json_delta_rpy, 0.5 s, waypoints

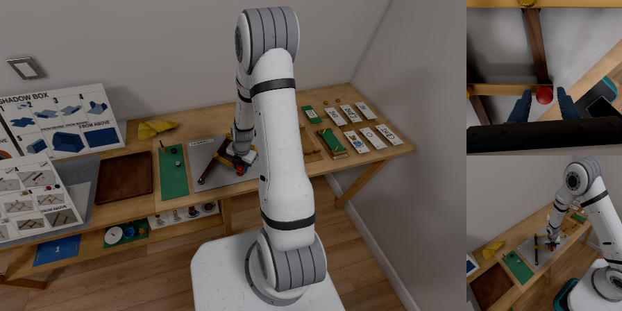R 470 -16 57, 1 1 -100, -68 -73 -1, 41. Base. Head -14 53. Camera -4 132 803, 58 -14 -80, -24 -97 0

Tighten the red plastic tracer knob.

{"arm": {"position": {"x": 0.0, "y": -0.8, "z": 0.2}, "rotation": {"roll": 0.0, "pitch": -0.1, "yaw": 66.9}}, "base": {"forward": 0.3, "left": 0.0, "turn_left": 0.0}}
